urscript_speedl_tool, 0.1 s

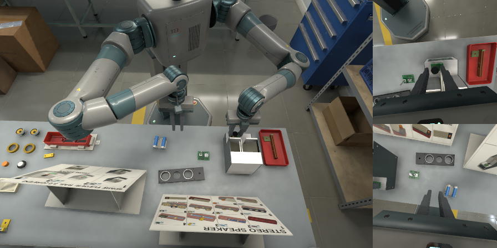R -40 743 425, 0 99 -17, -100 0 3, 24. L 228 810 430, 0 100 1, 100 0 3, 39. Base. Camera 919, 0 86 51, 100 0 0

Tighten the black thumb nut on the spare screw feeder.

speedl(in_tool([0.000, 0.000, 0.000, 0.00, 0.00, 0.00]), a=5) # right
rq_move(209) # right
speedl(in_tool([0.003, 0.010, -0.090, 0.00, 0.00, 0.00]), a=5) # left
rq_move(177) # left
set_base([0.000, 0.000, 0.00])
